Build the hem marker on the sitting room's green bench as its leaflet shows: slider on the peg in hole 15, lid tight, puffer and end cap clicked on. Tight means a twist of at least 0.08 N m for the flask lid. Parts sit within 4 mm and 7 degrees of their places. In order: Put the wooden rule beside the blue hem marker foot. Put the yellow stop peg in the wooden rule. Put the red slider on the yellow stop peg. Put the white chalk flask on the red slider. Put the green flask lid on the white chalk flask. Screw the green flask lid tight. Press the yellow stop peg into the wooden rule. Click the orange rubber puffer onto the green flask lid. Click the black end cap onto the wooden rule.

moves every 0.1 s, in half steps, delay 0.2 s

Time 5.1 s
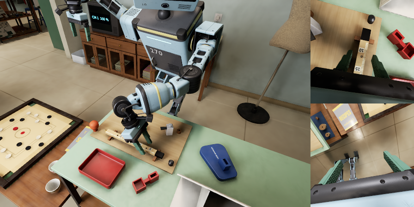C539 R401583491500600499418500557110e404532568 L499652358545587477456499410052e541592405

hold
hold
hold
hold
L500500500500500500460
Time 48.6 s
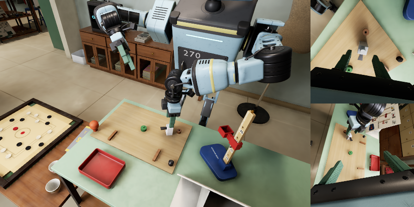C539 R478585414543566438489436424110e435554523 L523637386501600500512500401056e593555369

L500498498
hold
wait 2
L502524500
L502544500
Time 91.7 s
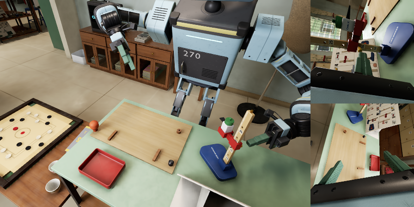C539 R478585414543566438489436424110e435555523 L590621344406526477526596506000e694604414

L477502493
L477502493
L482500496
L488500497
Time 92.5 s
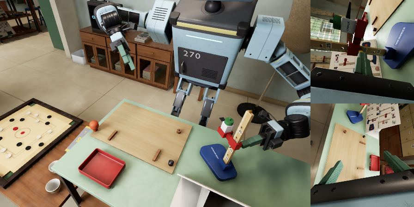C539 R478585414543566438489436424110e435555523 L583622342406526477526597506000e690605409

L494502499
L500502500
L520502504e513490511
L531502508
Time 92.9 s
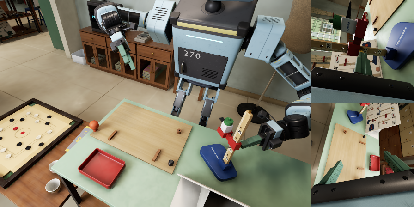C539 R478585415543566438489436424110e435555523 L583621342406526477526597506000e690605408

L523500507
hold
hold
L500500498
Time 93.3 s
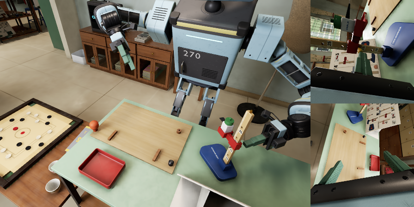C539 R478585415543566438489436424110e435555523 L587622343406526477526597506000e692604411

hold
Le509476489
Le514458479
Le514456479
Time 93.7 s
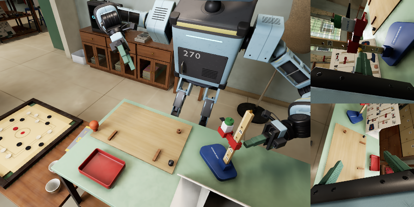C539 R478585414543566438489436424110e435555523 L587622343406526477526596506000e693602410

Le510462481
L500500502e508464483
Le505474489
hold
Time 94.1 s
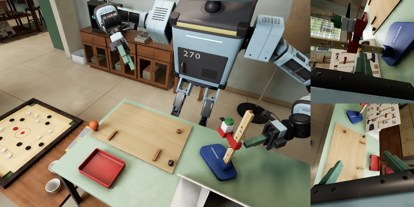C539 R478584414543566438489436424110e435555523 L587622343406526477526596506000e696593406

hold
hold
L500500500500500500540
L500500500500500500540
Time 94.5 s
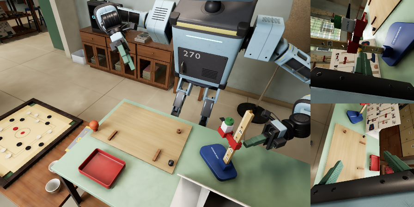C539 R478585414543566438489436424110e435555523 L587622343406526477526596506000e696592406

L500500500500500500540
L500500500500500500538
hold
hold
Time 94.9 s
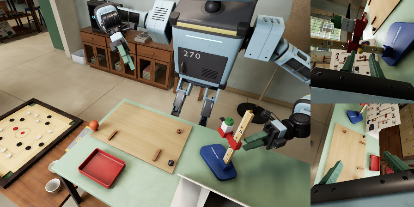C539 R478585414543566438489436424110e435555523 L587622343406526477526596506058e696592406

L506498503502500500500
L527492511506502501500e514490520
L536478524512504499500e523478529
L504446539529508495500e518448498
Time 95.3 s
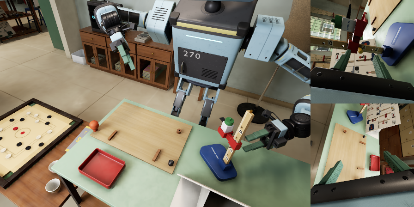C539 R478584414543566438489436424110e435555523 L591620345406527479525596509060e697591407

L464420550541512491500e504426462
L450420553544508487500e495426455
L454434551540504486500e490458467
L456446549538502486500e481504472
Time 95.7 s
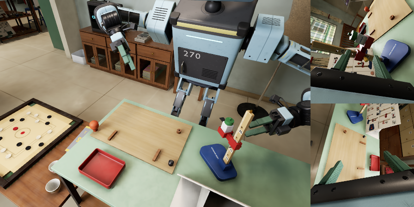C539 R478585414543566438489436424110e435555523 L585607354407536492532590530060e699577403

L451456543536498486500e467546468
L446464536532496485500e452568458
L442468532530494485500e435576451
L429476524532490481500e403584435
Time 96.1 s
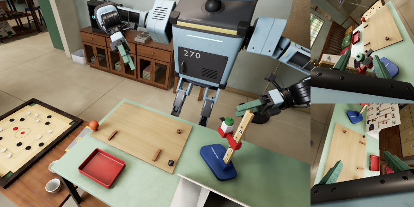C539 R478585414543566438489436424110e435554523 L575597363411546502541575552060e692584396

L410484516535484478500e374568422
L395500506535476474500e358540418
L388514496533468472500e354518423
L385528487531460471500e350510439
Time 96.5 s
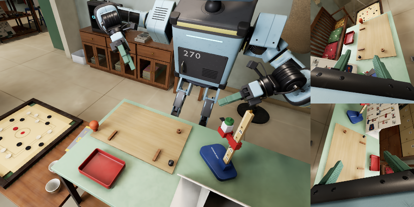C539 R478584414543566438489436424110e435554523 L556594367419559505544553573060e667598380

L383540483531452471500
L388548479529446473500e351510479
L396560476527440475500e361516499
L402570475527438479500
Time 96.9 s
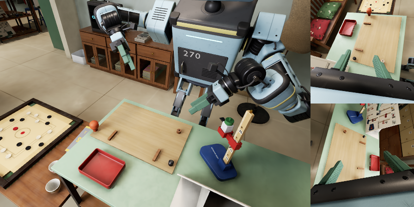C539 R478585414543566438489436424110e435554523 L531602363434575496524526594060e634600370

L408584474524440485500
L416592475522438486500
L424596477521436488500
L441578483517446492500
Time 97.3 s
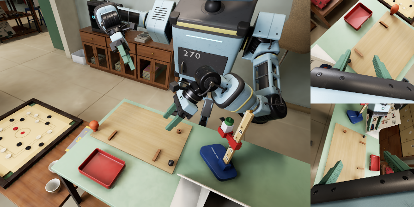C539 R478585414543566438489436424110e435554523 L511619358449585484482508598060e609603374

L473544491508470497500
L496514496
hold
hold
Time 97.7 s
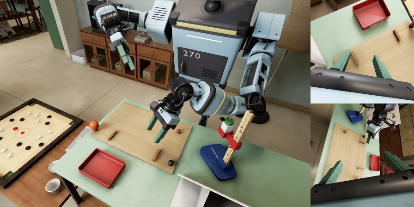C539 R478585414543566438489436424110e435554523 L503629356457588478458502591060e599604379

hold
hold
B500498500
B500495500
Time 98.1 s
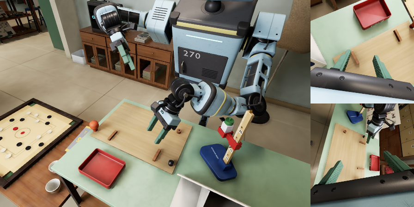C539 R478585414543566438489436424110e435554523 L503629356457588479458502591060e599605379

B500491500
B500486500
B500482501
B500478501
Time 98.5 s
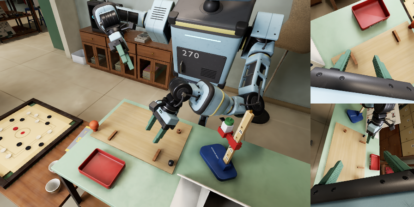C539 R475585416543566438489436424110e432554525 L500629357457588479458501591060e596605380

L498500500 B500475500
B500472500
B500470501
B501467501
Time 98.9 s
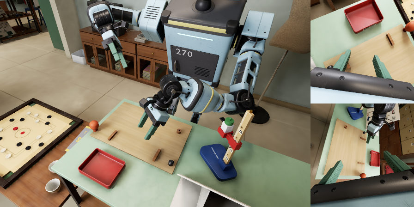C539 R465585421543566438489436424110e422554529 L491629362457588479458501591060e587605385

B501465501
B500464501
B500463501
B500462501
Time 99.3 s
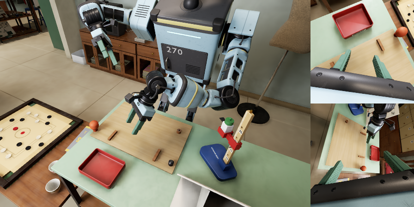C539 R452585426544566439490436424110e408554535 L478629368457588479457501591060e573605391

B500461501
B500462501
B500463500
B500464500
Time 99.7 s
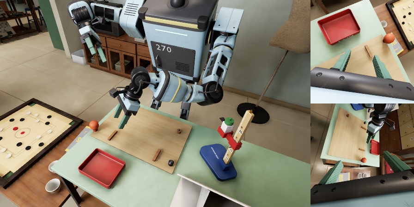C539 R437585434544566439490436424110e393554542 L463629375457588478457501590060e559605399

B500466501
B500468501
B501470501
B501474501
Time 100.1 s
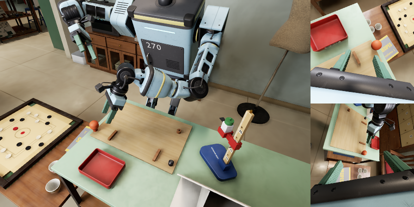C539 R423585440544566439490436424110e380554548 L450629381457588478457501590060e545605405

B500477500
B500480500
B500484500
B500488501
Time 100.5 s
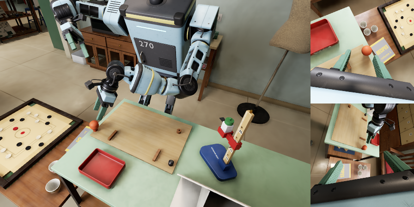C539 R413585445544566439490436424110e370554552 L440629386457588478457502590060e536605409

B500492500
hold
hold
hold
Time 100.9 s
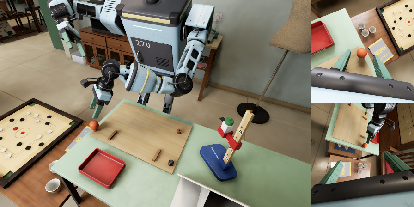C539 R411585446544566439490436424110e367554554 L437629387457588478457502590060e533605411

hold
hold
L503548506500502504508
L507588511501502506500
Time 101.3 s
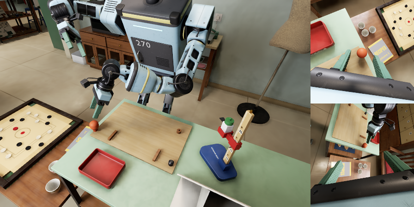C539 R411585446544566439490436424110e367554554 L437629387457588478457501590060e533605411

L507570509
hold
hold
L500502500
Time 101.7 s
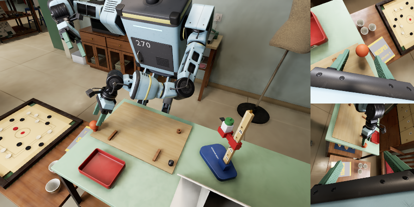C539 R411585446544566439490436424110e367554554 L438641388455587479458500591068e536611414

hold
hold
hold
L491520495500500502500
L481538490
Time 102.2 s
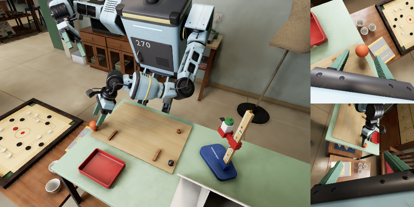C539 R411585446544566439490436424110e367554554 L438641388455587479458500591068e537611414

L481540490
L483530492498500502500
L487526492
L489524495500500500500
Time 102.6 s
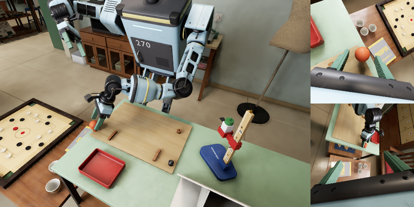C539 R411585446544566439490436424110e367554554 L435648386454586479458500591068e534613416

L494514497
hold
hold
hold
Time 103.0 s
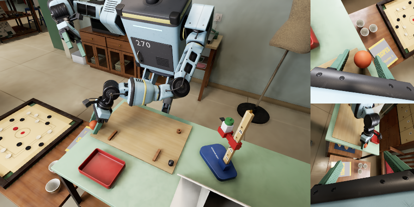C539 R411585446544566439490436424110e367554554 L433652386454586479458500591068e532613417

hold
L500500500500500500460
L500500500500500500460
L500500500500500500460
L500500500500500500460
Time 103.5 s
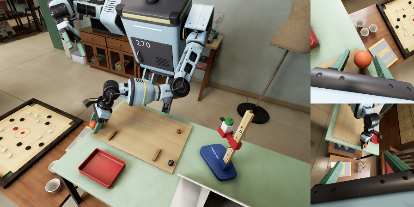C539 R411585446544566439490436424110e367554554 L433652386454586479458500591051e532613417

L500500500500500500460
hold
L500490500
L500472500
L500458500
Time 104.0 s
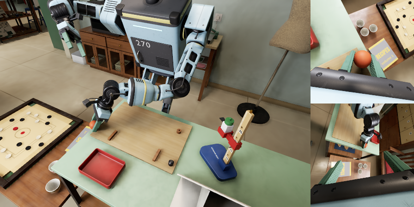C539 R411585446544566439490436424110e367554554 L433652386454586479458500591039e532613417

L500456500
L500466500
L500482500
hold
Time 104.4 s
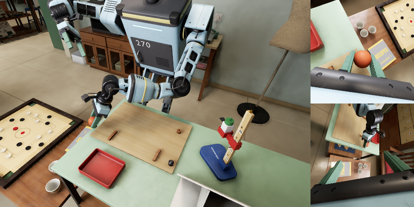C539 R411585446544566439490436424110e367554554 L433643386454586479458500591039e532610415

hold
L544480487502494500500
L587460474502488502500e576502472
L608450468502486502500
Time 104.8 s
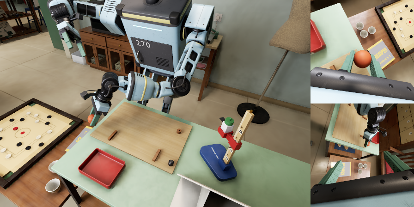C539 R411585446544566439490436424110e367554554 L434642386454586479457500590039e535610414

L608448470502484500500
L608450468502484500500
L610452468502484500500
L612452470500484500500
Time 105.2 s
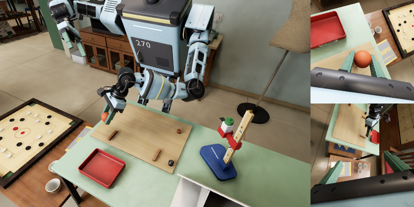C539 R411585446544566439490436424110e367554554 L456631379455586474447498585039e554610409

L610452472500484500500
L609452476500484500500
L609452478500482500500e585474497
L611452478500482500500
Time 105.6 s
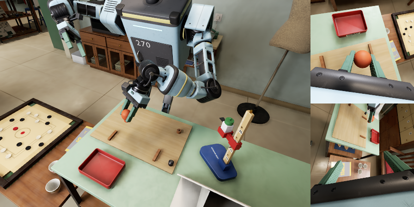C539 R411585446544566439490436424110e367554554 L480621373458585469438498578039e572607408

L613452478498482500500
L615452481498482500500
L617452483498480498500
L615452483498480498500
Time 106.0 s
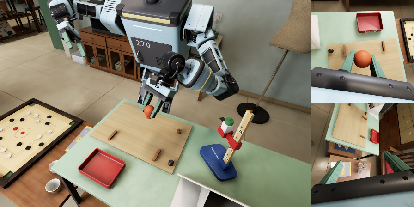C539 R411585446544566439490436424110e367554554 L507609368463585462427498568039e591601410

L611450480498480498500
L609450480498480498500
L609450482498480500500
L613454482498480498500
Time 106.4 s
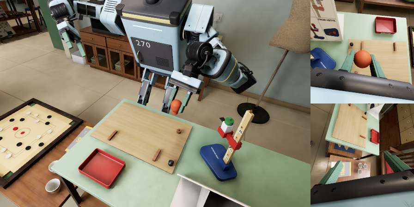C539 R411585446544566439490436424110e367554554 L529599365469584456418500558039e608592415

L617460477498480498500
L616472469500478496500
L610488466503478494500
L590508472502480496500
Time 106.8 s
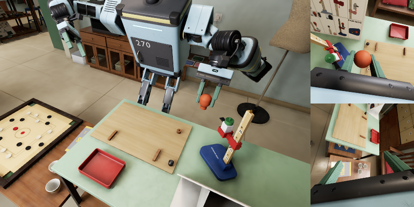C539 R411585446544566439490436424110e367554554 L554590360477584451411501545039e624580425

L564522481502486496500
L533518492
L510506497
hold
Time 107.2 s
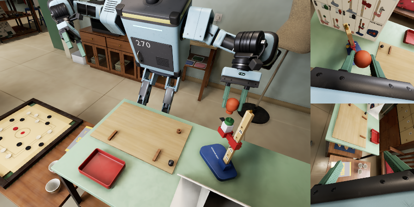C539 R411585446544566439490436424110e367554554 L571592355485586451406503533039e630574432

hold
L500510498500498502500
L501520494
L499520494
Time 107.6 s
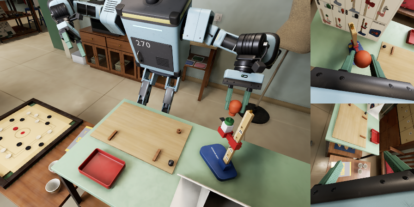C539 R411585446544566439490436424110e367554554 L572592355486586451406503533039e630575432

L498516496
L500512500500498500500
L502510500
L500506500
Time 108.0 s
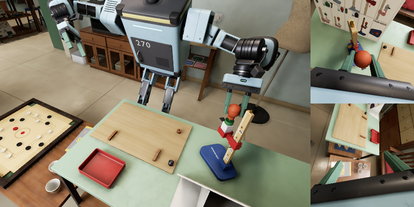C539 R411585446544566439490436424110e367554554 L571597354485586451405503532039e630577432

hold
hold
hold
L500504500
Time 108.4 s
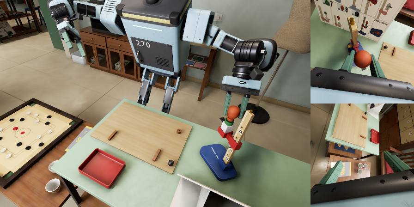C539 R411585446544566439490436424110e367554554 L571598354486586450405503532039e630578433

L502508500
L502508500
L500510500500498500500
L500512500
L500514500
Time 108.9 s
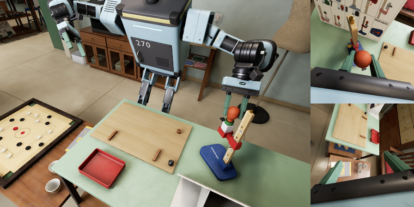C539 R411585446544566439490436424110e367554554 L572598354486585450405503532039e630579433

L500514500502500502500
hold
L500512498502500500500
hold
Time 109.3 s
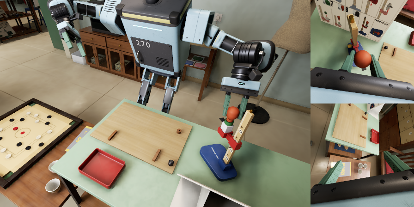C539 R411585446544566439490436424110e367554554 L572599354486585449405502531039e630580434

L500506498
L500498498
L500492498
L500488500
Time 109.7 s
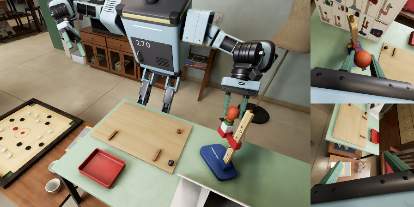C539 R411585446544566439490436424110e367554554 L572598354486585449405503531039e630579433

hold
hold
L500498500
hold
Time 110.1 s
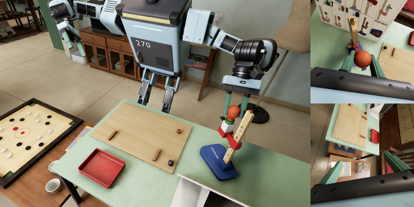C539 R411585446544566439490436424110e367554554 L572597354486585450405502531039e630578433

hold
hold
hold
L500498502
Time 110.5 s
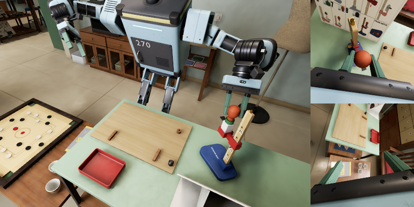C539 R411585446544566439490436424110e367554554 L572597354486585450405502531039e630578433

hold
hold
hold
L500504500
L502508500
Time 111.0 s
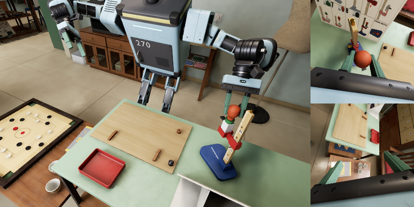C539 R411585446544566439490436424110e367554554 L572597354486585449405502531039e630578433

L502510500
L500510500
hold
hold
